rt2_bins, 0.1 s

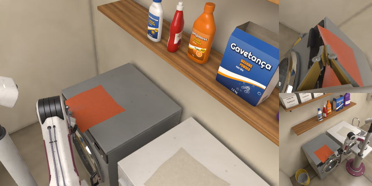R 260 620 30, 40 84 -36, 56 8 83, 2. Camera 10 -355 1117, 45 56 -69, 80 -60 4

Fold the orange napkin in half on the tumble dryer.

0 129 128 130 128 143 128 255
